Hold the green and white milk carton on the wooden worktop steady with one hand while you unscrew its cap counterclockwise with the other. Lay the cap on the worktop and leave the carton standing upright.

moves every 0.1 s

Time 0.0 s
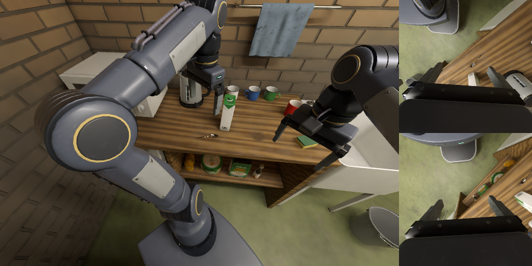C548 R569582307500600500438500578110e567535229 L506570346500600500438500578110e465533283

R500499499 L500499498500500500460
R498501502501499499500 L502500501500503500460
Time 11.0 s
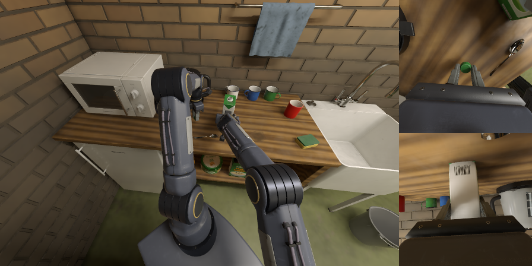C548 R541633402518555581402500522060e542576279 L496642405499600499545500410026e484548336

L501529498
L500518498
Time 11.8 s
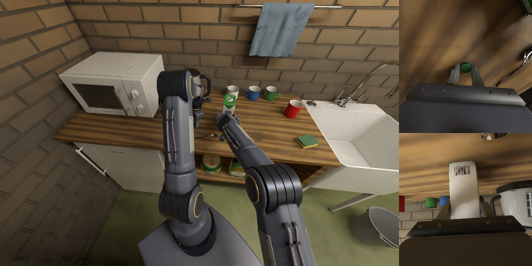C548 R541633402518555582402500522060e541576279 L496653405499600500545500411026e485551340

R500499499501500500537 L500499499500500499526
hold
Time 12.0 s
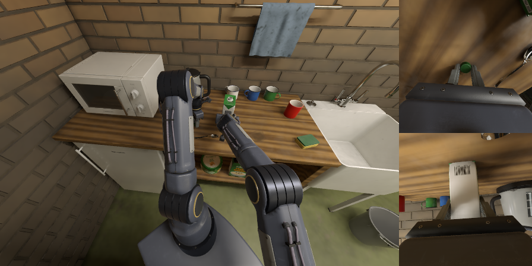C548 R541633402518555582402499522060e541576279 L496653405499600500545500410026e485551340

hold
hold
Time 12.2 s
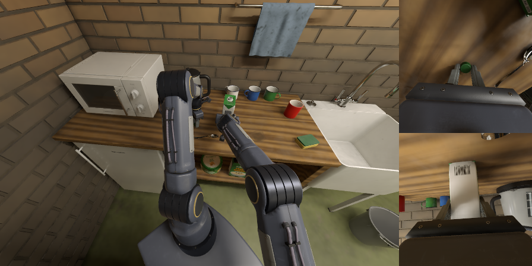C548 R541633402518555582402500522060e541576279 L496653405500600500545500410027e485551340

hold
hold
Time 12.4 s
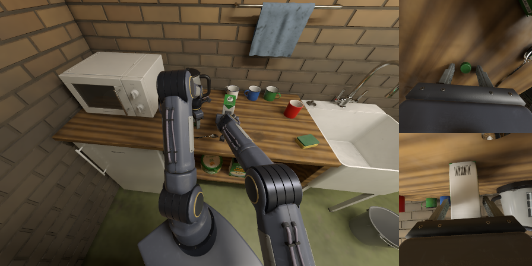C548 R541633402518555582402499522081e541576279 L496653405500600500545500410052e485551340

hold
R500498498
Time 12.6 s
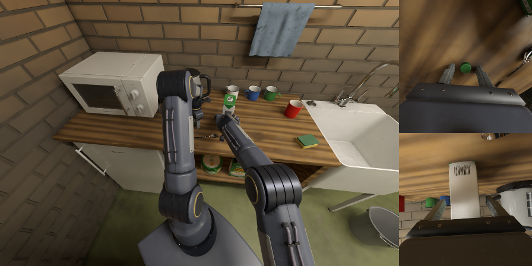C548 R541633402518555582402499522097e541576279 L496653405500600500545500411052e485551340

R499496495 L500496498
R498494490 L499489497
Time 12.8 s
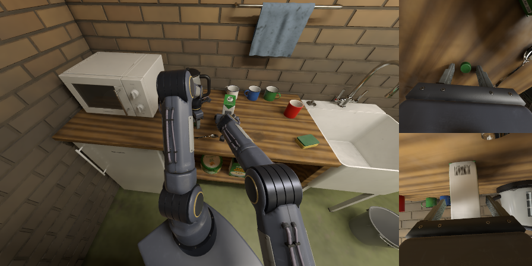C548 R541632401518555582402499522097e541575279 L496653405500600500545500411052e485551339

R496490483 L498480497
R494485476 L496471497
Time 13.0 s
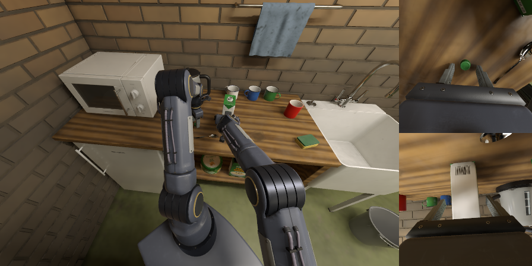C548 R540631398518555582402499522097e539571276 L495649405500600500545500411052e484550338

R494481471 L494466497
R494481469 L492464498
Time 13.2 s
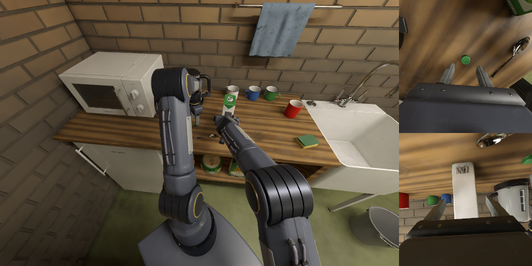C548 R539627392518554582402499521097e537565272 L494642405500600500545500410052e483547335

R494482471 L489468499
R495482474 L487472499
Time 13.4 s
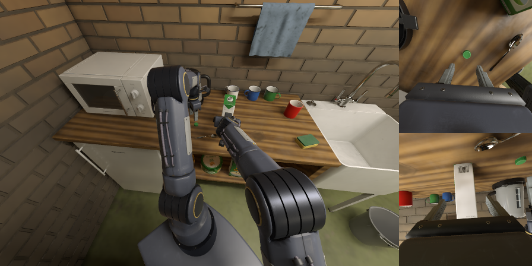C548 R538624388518554582402499521097e534559266 L493636405500600500545500410052e482545332

R497486480 L488480499
R498490487 L491486500
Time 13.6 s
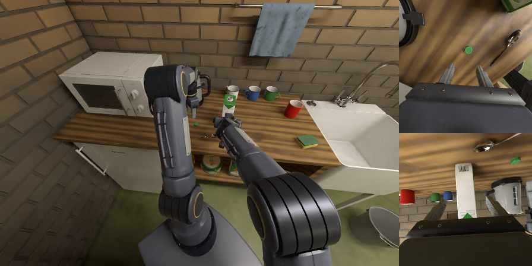C548 R537620382518554582402499521097e534555263 L489630405500600500545500411052e481545331

R498495494 L495492499
L498496499
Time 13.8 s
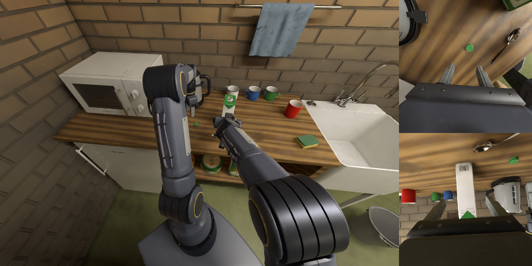C548 R536619381518554582402499522097e533554261 L488628405500600500545500411052e481544331

hold
R500499498
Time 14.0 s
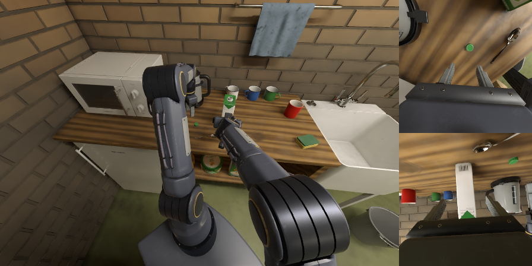C548 R536619381518555582402499522097e533554261 L488628405500600500545500411052e481544330

hold
hold
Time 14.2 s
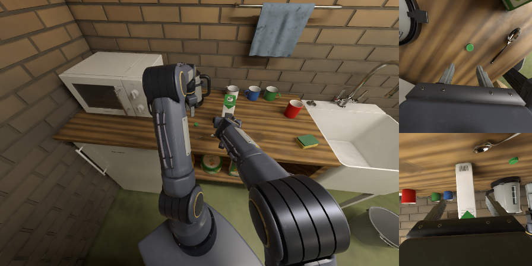C548 R536619381518555582402499522097e533554261 L488628405500600500545500411052e481544330

hold
hold
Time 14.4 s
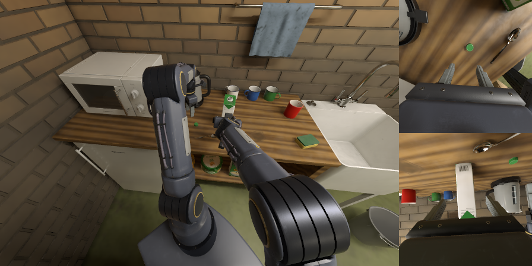C548 R536619381518555582402499522097e533554261 L488628405500600500545500411052e481544330

hold
hold
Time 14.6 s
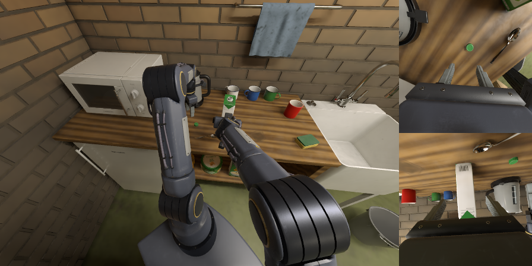C548 R536619381518555582402499522097e533554261 L488628405500600500545500411052e481544330

done
